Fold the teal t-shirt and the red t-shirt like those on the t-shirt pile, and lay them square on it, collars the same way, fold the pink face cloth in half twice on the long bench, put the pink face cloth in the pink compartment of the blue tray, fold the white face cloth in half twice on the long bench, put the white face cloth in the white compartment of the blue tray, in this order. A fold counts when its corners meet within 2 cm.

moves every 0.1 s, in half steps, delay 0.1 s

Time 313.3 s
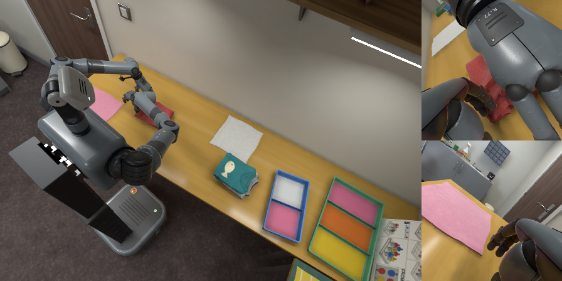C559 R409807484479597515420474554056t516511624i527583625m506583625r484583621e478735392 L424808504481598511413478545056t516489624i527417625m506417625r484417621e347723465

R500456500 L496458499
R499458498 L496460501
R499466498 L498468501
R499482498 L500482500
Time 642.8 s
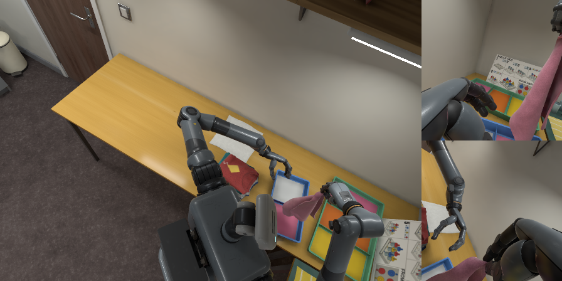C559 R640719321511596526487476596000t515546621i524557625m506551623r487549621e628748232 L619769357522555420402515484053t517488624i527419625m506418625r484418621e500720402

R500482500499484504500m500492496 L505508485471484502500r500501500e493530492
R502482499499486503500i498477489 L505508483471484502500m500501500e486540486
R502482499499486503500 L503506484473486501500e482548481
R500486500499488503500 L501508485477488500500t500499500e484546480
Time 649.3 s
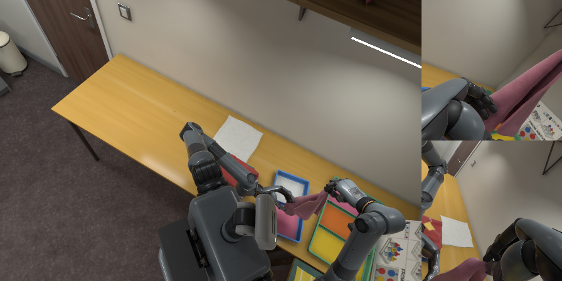C559 R641712321501597526467476591000t515546621i524557625m506551623r487549621e631741237 L621768323568518429428501431042t517482624i526424625m506424625r485423621e504741396

hold
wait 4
L501498497
L502498495
L505498492
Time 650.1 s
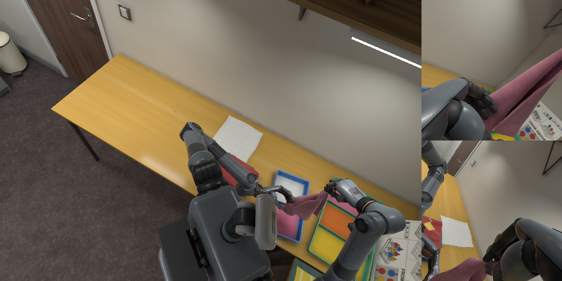C559 R641712321501597526467476591000t515546621i524557625m506551623r487549621e631741237 L621768323568518429428501431042t517482624i526424625m506424625r485423621e504741396

L510498488
L512498485
L512498485
L513498483
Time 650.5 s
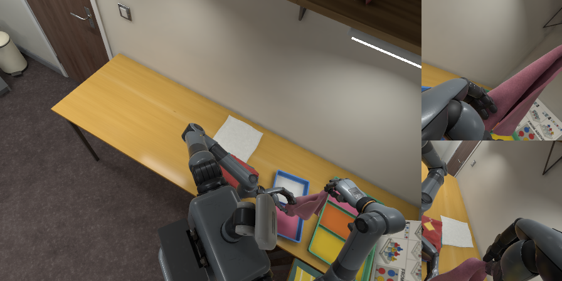C559 R641712321501597526467476591000t515546621i524557625m506551623r487549621e631741237 L623767321568518429428500431042t517482624i526424625m506424625r485423621e507743396

L513500483
L513502484
L511500490
L508498493
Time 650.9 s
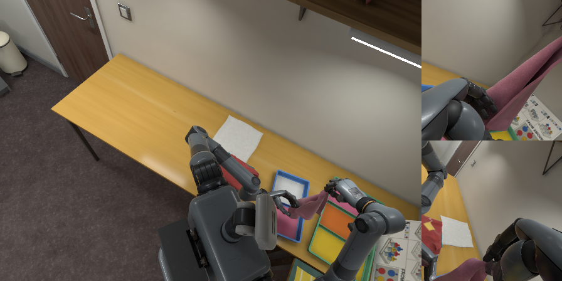C559 R641712321501597526467476591000t515546621i524557625m506551623r487549621e631741237 L626768317568518429428501431042t517482624i526424625m506424625r485423621e511747394

L505498496
hold
hold
hold
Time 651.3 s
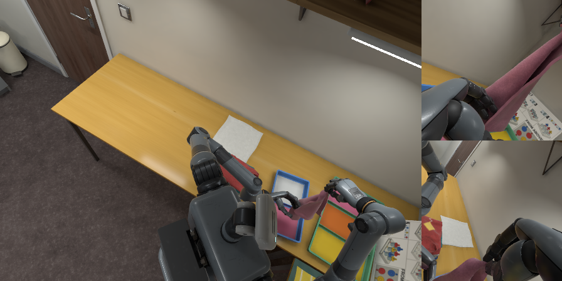C559 R641712321501597526467476591000t515546621i524557625m506551623r487549621e631741237 L627767316568518429428501431042t517482624i526424625m506424625r485423621e513748394

hold
hold
hold
hold
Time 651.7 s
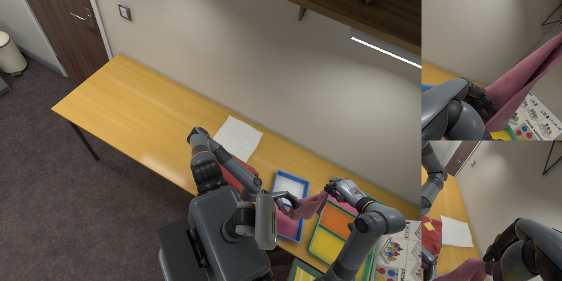C559 R641712321501597526467476591000t515546621i524557625m506551623r487549621e631741237 L627767316568518429428501431042t517482624i526424625m506424625r485423621e513748394

hold
hold
hold
hold
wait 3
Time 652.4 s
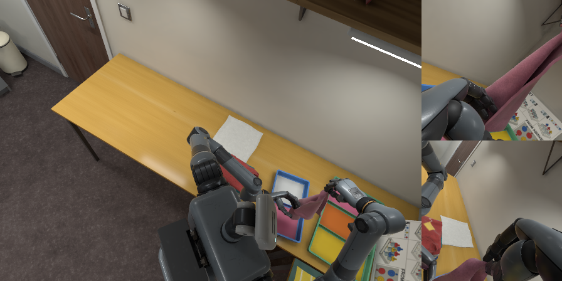C559 R641712321501597526467476591000t515546621i524557625m506551623r487549621e631741237 L627767316568518429428501431042t517482624i526424625m506424625r485423621e513748394

hold
hold
L504502494r500501500
L507504491r500502500
L509504490t500496500i500503500m500502500r501507500
